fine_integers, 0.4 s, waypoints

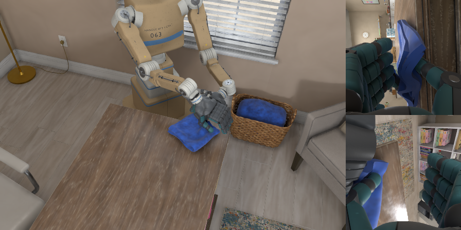R 845 -37 859, 57 39 -72, 58 43 69, 88, tips 0 -59 180, 43 54 184, 14 54 184, -14 54 184, -43 54 184. L 705 -64 817, 34 -93 -14, -5 13 -99, 39, tips 0 34 180, 43 -31 183, 14 -31 183, -14 -31 183, -43 -31 183. Camera 1728 -751 2145, -61 31 -73, 45 89 0
84452,-3722,85913,11919,23425,9287,8753,0,-5888,18024,4273,5445,18354,1424,5445,18354,-1424,5445,18354,-4273,5445,18354,70464,-6381,81690,-3845,21827,-18948,3931,0,3404,17995,4273,-3107,18344,1424,-3106,18343,-1424,-3106,18343,-4273,-3108,18345

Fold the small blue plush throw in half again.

84004,-3417,85841,10138,24342,10338,9066,0,-6150,17946,4273,5479,18356,1424,5479,18356,-1424,5479,18356,-4273,5479,18356,70501,-6412,81692,-3792,21896,-18884,4031,0,3453,18005,4273,-3080,18360,1424,-3080,18360,-1424,-3080,18360,-4273,-3141,18453
